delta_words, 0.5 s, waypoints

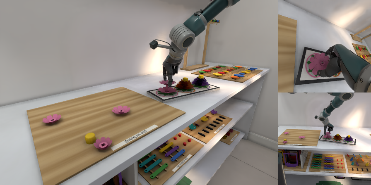R 132 191 662, 0 100 -4, -9 4 99, 41, tips 15 6 125, 15 80 125, 6 44 68, -10 42 60, -22 40 55. Base. Camera 261, -1 35 94, 100 2 0

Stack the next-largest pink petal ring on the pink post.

R down 4 away 1 tipaway 0 close 14t500503500i499498500m500500500r500500500l500500500 B500500500
